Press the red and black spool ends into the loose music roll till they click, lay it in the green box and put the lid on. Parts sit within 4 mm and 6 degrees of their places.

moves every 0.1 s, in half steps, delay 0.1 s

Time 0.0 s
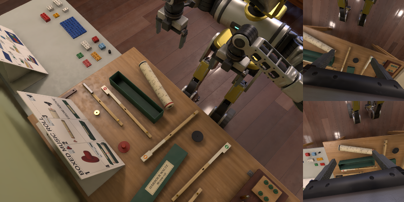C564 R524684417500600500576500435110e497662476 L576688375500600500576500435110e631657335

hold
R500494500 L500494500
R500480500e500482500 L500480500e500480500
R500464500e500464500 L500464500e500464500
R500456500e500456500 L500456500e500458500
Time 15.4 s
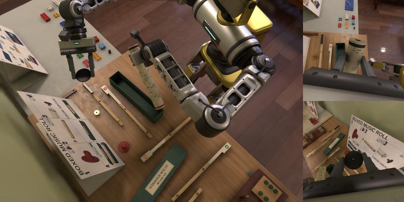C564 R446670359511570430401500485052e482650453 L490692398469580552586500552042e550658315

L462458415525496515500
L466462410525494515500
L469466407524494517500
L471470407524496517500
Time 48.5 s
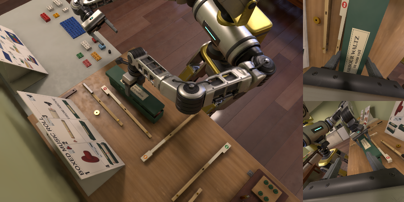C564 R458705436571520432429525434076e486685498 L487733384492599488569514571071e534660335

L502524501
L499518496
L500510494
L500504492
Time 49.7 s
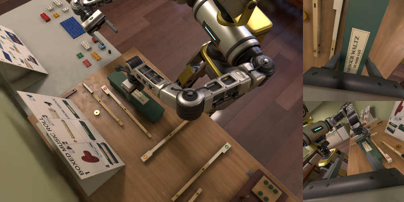C564 R458705436571520432429525434076e486685498 L488741382499600498569503572071e535666332

L499512502
L499510502
hold
hold
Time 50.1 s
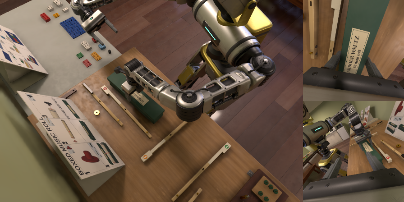C564 R458705436571520432429525434076e486685498 L488743383500600500569500572071e535668332

L500500500500500500515
hold
hold
hold
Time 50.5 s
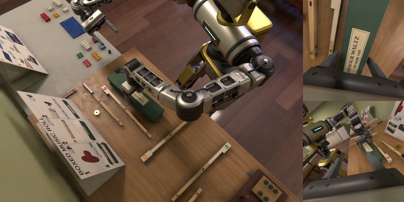C564 R458705436571520432429525434076e486685498 L488743383500600500569500572086e535668332

hold
L500488500
L498472499
L500456500
L501442502
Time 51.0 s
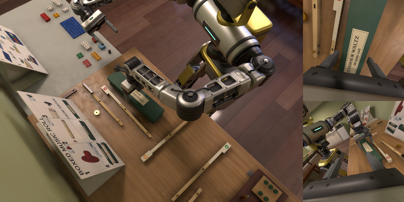C564 R458705436571520432429525434076e486685498 L488739383500600500569500572086e536666332

L500428500
L501420498
L501426498
L500438500
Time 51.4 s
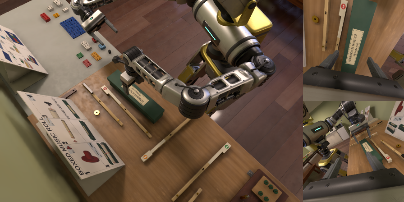C564 R458705436571520432429525434076e486685498 L488722383500600500569500572086e537659331

L498456499
L498470499
L500486500
hold
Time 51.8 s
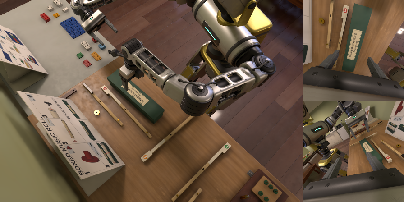C564 R458705436571520432429525434076e486685498 L488714382500600500569500572086e538653331

hold
hold
hold
hold
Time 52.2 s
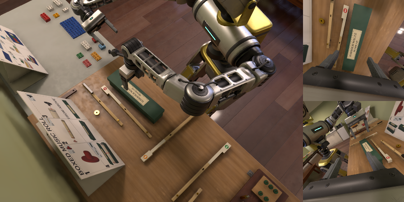C564 R458705436571520432429525434076e486685498 L488713383500600500569500572086e538653331

hold
hold
hold
hold
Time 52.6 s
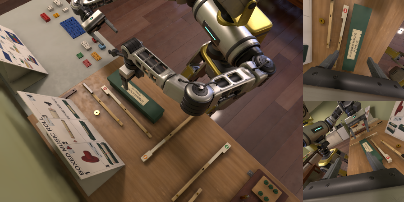C564 R458705436571520432429525434076e486685498 L488713383500600500569500572086e538653331

done
